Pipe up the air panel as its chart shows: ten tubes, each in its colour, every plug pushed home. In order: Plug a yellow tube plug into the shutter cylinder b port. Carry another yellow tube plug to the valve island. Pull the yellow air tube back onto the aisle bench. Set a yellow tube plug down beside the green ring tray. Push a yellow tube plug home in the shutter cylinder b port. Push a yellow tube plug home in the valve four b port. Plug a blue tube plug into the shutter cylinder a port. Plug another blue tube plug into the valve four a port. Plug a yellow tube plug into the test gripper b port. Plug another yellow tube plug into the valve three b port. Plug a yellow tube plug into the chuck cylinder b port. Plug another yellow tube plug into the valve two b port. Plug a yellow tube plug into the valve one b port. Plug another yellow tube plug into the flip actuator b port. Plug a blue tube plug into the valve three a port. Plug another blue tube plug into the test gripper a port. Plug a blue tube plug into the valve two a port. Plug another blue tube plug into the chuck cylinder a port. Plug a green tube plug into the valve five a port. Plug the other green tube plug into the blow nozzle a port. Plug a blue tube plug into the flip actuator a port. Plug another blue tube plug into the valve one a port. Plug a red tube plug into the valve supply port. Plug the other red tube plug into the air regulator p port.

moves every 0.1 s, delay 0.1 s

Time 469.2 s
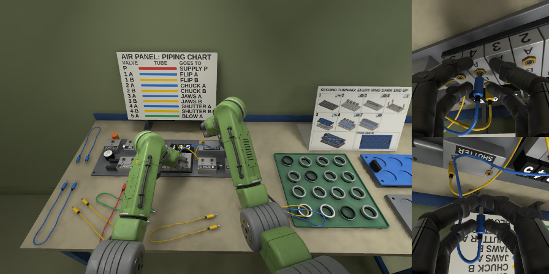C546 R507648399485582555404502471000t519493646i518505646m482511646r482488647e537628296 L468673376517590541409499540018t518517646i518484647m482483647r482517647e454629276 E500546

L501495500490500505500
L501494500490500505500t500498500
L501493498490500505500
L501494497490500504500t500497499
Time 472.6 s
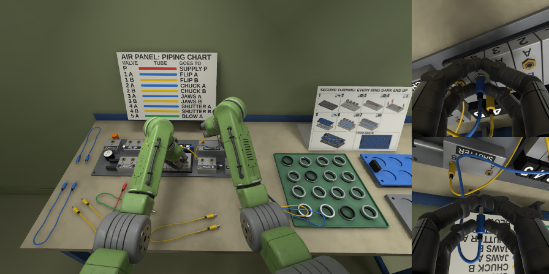C546 R507648399485582555404502471000t519493646i518505646m482511646r482488647e537628297 L468674377508597522409498541000t518505645i518496645m482490645r482511646e457621288 E500546

L500503496
L500501496
L500500497
L500498497
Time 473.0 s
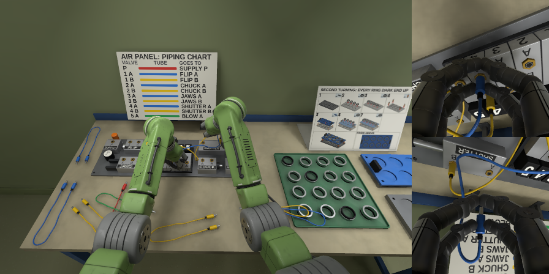C546 R507648399485582555404502471000t519493646i518505646m482511646r482488647e537628296 L468673376508598521409498541000t518505645i518496645m482490645r482511646e457621288 E500546

hold
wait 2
L500500497t500478487i500532478m500536478
Lt500486492i500522486m500527485r500473485
Lt500502499i500502497m500507496r500492496
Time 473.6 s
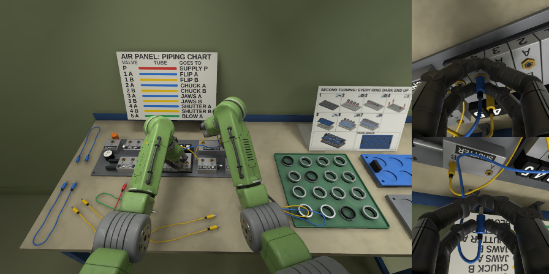C546 R507648399485582555404502471000t519493646i518505646m482511646r482488647e537628296 L468673375507598520409498541000t518505645i518496645m482490646r482511646e457621288 E500546

Lt500513501i500487501m500493500r500506500
Lt500513502i500485502m500491501r500508500
Lm500490501r500508500
Li500494501m500495501
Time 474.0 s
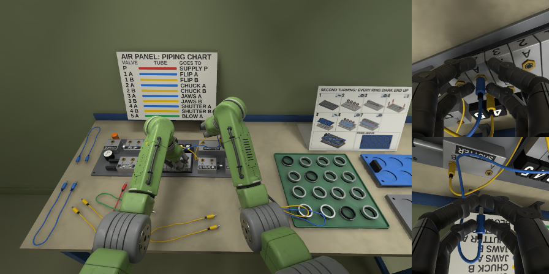C546 R507648399485582555404502471000t519493646i518505646m482511646r482488647e537628296 L468673375507598520409498541017t518517646i518484646m482483646r482517646e457621288 E500546

Lt500501500m500499500r500501500
hold
hold
R499500501 L499497497
R498501504499501500500 L498495495501500500500
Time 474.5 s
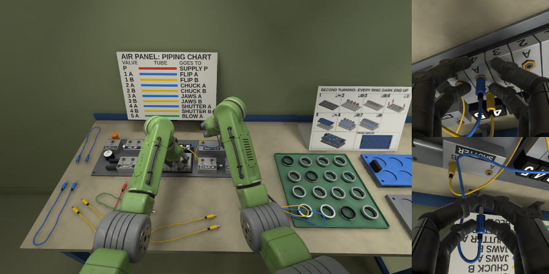C546 R507648399485582555404502471000t519493646i518505646m482511646r482488647e537628296 L468673375507598520409498541022t518519647i518481646m482480646r482519646e457621288 E500546

R497502506 L497492493
R497502508499501500500 L496489491501500500500
R496503509499502499500 L495489489501500499500
R496504510499502499500 L495489489502501499500
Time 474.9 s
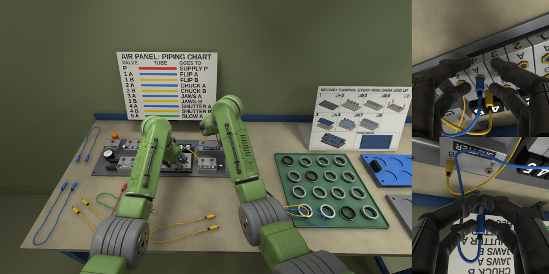C546 R506649402486583553404502472000t519493646i518505646m482511646r482488647e536626298 L466670373507597521409498541022t518519647i518481646m482481646r482519646e457621285 E500546

R496505509498501499500 L495489489
R496505509498501500500 L494489489501500499500
R496507508498502500500 L494490490501500499500
R495508508498502499500 L493490490501500500500
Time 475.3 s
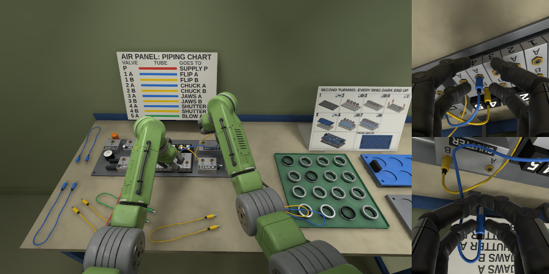C546 R504652407488585551403502474000t519493646i518505646m482511646r482488647e534622303 L464666368509597524409498541022t518519647i518481646m482481646r482519646e455622280 E500546

R495509505498501499500 L494490489501500500500
R495509503498500499500 L493490489501500499500
R496510499497500499500 L493490489501500499500
R496510497497500499500 L493490489501500499500
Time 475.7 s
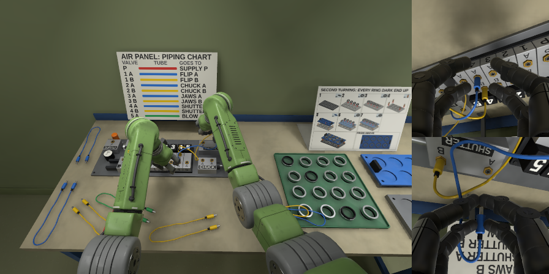C546 R502656409490587548403503475000t519493646i518505646m482511646r482488647e532619306 L461662365510596526409498541022t518519647i518481646m482481646r482519646e454622276 E500546

R497511496497500500500 L493491489501500500500
R497511495497500500500 L492491489501500500500
R498510494498500499500 L492491489501500499500
R498511494498500499500 L491491489501500499500
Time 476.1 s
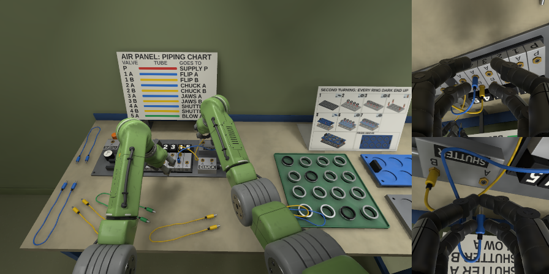C546 R501661408491590544403502475000t519493646i518505646m482511646r482488647e531618307 L458658360510596527409498541022t518519647i518481646m482481646r482519646e453622272 E500546

R498512495 L491491490501500499500
R498511497499500500500 L492492490502500500500
R500511497499500500500 L492493490501500500500
R501509498 L492493491501500500500
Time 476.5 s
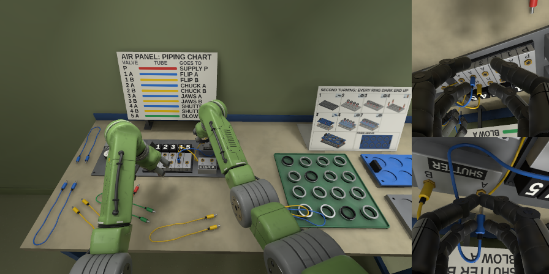C546 R500667406492591542403502475000t519493646i518505646m482511646r482488647e531618306 L454655357511595530409498541022t518519647i518481646m482481646r482519646e452622267 E500546

R501507499 L494494493501500499500
R501505499 L495497494
R500503499
hold
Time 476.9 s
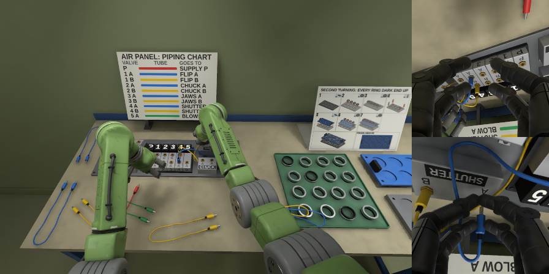C546 R500670406492591541403502475000t519493646i518505646m482511646r482488647e531619306 L451653354512594531409499541022t518519647i518481646m482481646r482519646e451622265 E500546

hold
R501499498 L501499499
hold
hold
hold
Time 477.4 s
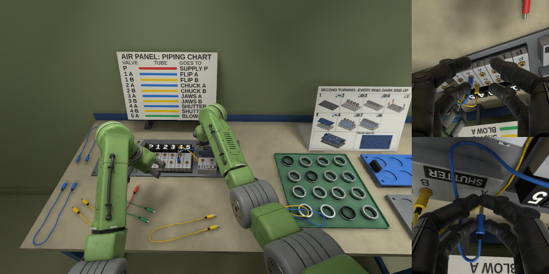C546 R500670406492591541403502475000t519493646i518505646m482511646r482488647e531619306 L451653354512594530409499541022t518519647i518481646m482481646r482519646e451622265 E500546

R501502499
R502504499
R502505499
R501504499
R501503499
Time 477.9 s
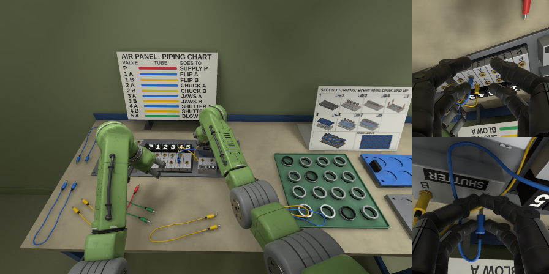C546 R500671406492591541403502475000t519493646i518505646m482511646r482488647e531619306 L451653354512594530409499541022t518519647i518481646m482481646r482519646e451622265 E500546

R501502499
R501502499
R500502498
hold
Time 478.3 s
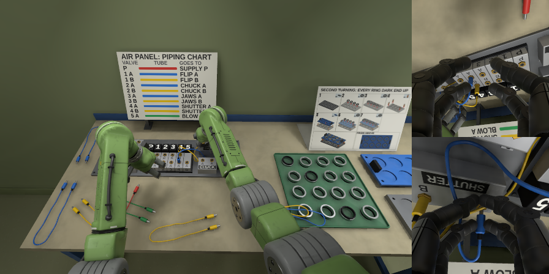C546 R500673407492591542403502475000t519493646i518505646m482511646r482488647e531619306 L451653354512594530409499541022t518519647i518481646m482481646r482519646e451622265 E500546

R501501498
hold
hold
hold
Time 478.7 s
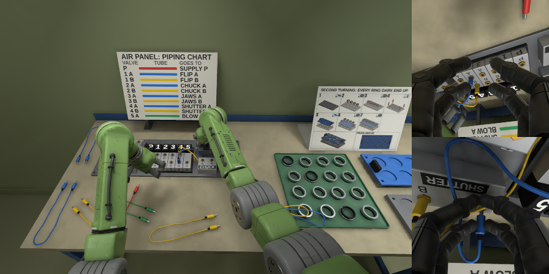C546 R500673407492590542403502475000t519493646i518505646m482511646r482488647e531620306 L451653354512594530409499541022t518519647i518481646m482481646r482519646e451622265 E500546

R501500498498500499500
R501500498496500499500
R500500497494500498500
R500499496492500498500
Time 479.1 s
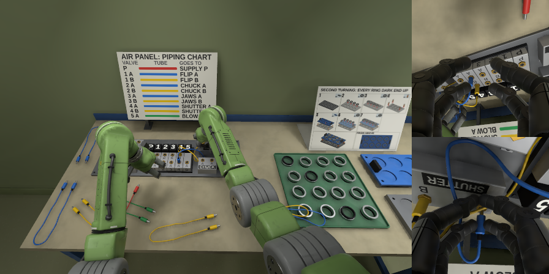C546 R500673406492592539403503475000t519493646i518505646m482511646r482488647e531618307 L451653354512594530409499541022t518519647i518481646m482481646r482519646e451622265 E500546

R500499496492500498500
R501499496493500498500
R501500497495500499500
R500500498
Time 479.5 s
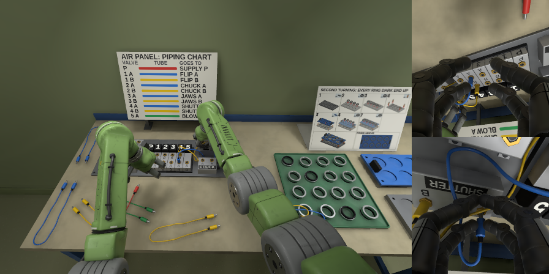C546 R500673405495595530403503475000t519493646i518505646m482509645r482490646e529611312 L451653354512594530409499541022t518519647i518481646m482481646r482519646e451622265 E500546

R501501498499500500500
R501503498
hold
R500502498
